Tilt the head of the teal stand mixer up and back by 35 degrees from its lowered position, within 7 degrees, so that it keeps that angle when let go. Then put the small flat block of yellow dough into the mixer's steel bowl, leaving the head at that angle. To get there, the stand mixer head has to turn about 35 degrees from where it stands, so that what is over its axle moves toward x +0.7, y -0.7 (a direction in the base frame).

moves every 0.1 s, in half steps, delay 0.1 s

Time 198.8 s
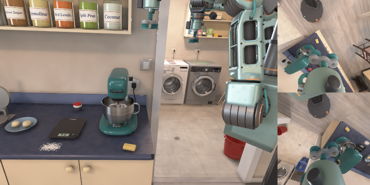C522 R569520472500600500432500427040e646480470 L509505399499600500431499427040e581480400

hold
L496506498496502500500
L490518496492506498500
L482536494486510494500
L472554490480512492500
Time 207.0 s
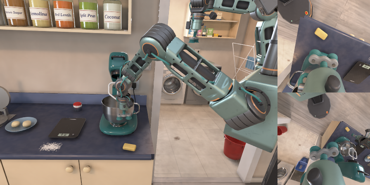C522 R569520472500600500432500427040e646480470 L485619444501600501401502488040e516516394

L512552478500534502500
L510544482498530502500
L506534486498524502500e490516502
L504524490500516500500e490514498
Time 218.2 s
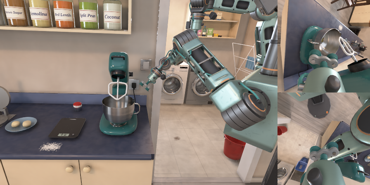C522 R569520472500600500432500427040e646480470 L511591493436575483424435498040e552519442

hold
hold
hold
hold
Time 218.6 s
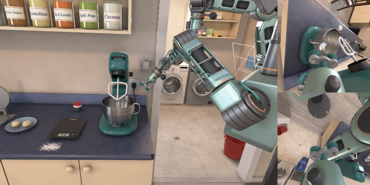C522 R569520472500600500432500427040e646480470 L511591493436575483424435498040e552519442

done
